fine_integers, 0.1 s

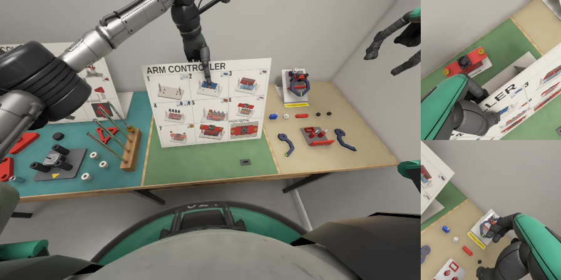R 384 -459 1183, 0 0 -100, 98 18 0, 51, tips 15 14 124, 24 80 125, 7 80 125, -10 40 66, -21 39 59. L 514 -46 1066, -60 -17 -78, -80 15 58, 0, tips 16 -38 124, 21 -51 126, 5 -50 125, -12 -47 119, -27 -49 109. Base. Head -6 56. Camera 91 -7 1368, 52 -6 -85, -10 -99 0
38401,-45862,118285,-20096,-24146,-7,5093,1455,1398,12446,2376,8012,12507,667,7970,12521,-961,4029,6576,-2090,3940,5949,51409,-4593,106612,16939,-18537,-3904,0,1552,-3795,12435,2112,-5135,12587,462,-5004,12513,-1180,-4704,11933,-2682,-4872,10900,0,0,0,-1007,9708

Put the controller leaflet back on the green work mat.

38458,-45875,118265,-20096,-24147,-4,5091,1420,1438,12407,2366,8084,12519,665,8014,12499,-963,4030,6511,-2155,3945,5889,51421,-4605,106480,16948,-18532,-3916,2,1552,-3780,12438,2112,-5235,12587,460,-5056,12567,-1183,-4755,11978,-2679,-4858,10894,4,-2,0,-1007,9701
